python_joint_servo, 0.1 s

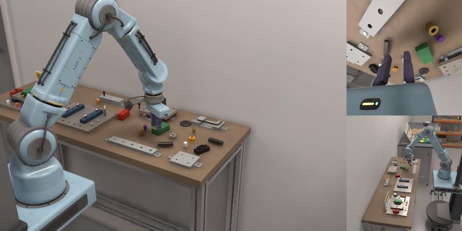R joints 23 31 8 115 -18 41 8, 496 -129 76, 0 0 -100, 47 88 0, 28. Torso joints 530. Base. Camera -611 -850 743, 78 45 -43, 50 -87 0
arm.servo_j([0.400, 0.535, 0.146, 2.002, -0.312, 0.715, 0.135])
arm.gripper.move(0.028)
torso.move(0.530)
base.move(0.000, 0.000, 0.000)

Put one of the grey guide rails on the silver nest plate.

arm.servo_j([0.401, 0.541, 0.104, 2.003, -0.273, 0.701, 0.220])
arm.gripper.move(0.024)
